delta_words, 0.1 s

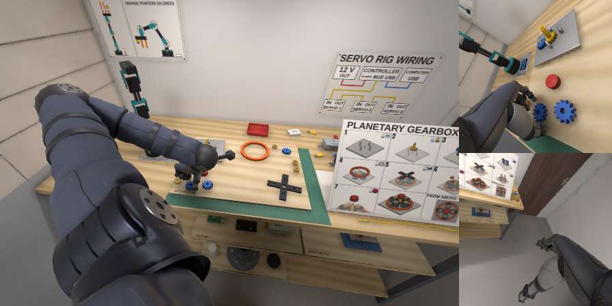R 534 277 -218, 0 100 0, 79 0 62, 96, tips 15 -12 123, 21 106 124, 4 106 125, -13 107 122, -28 104 102. L -143 520 447, -18 98 -11, 51 0 -86, 34, tips 15 -13 124, 15 -81 125, 7 -44 74, -10 -40 66, -22 -39 60. Base. Head 52 40. Camera 545, 0 64 77, 100 0 0

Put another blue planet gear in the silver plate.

R right 0 L right 0 tipaway 0 close 4t501496500i500504500m500500500l501500500 B500500500
